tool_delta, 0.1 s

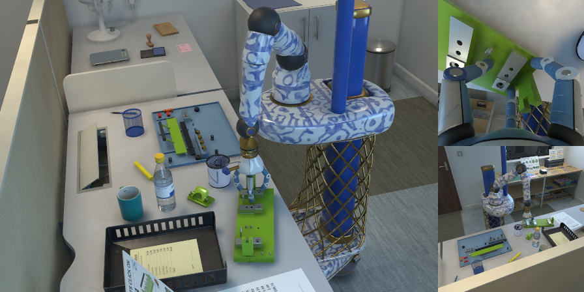R 46 1064 1363, 2 100 -4, 9 4 100, 70, tips 0 -42 146, 40 23 146, -35 21 146. Base. Camera 1106, -3 54 84, 100 6 0

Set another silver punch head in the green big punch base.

R500500495500500500502t500499500i501499501m499500500 B500500500
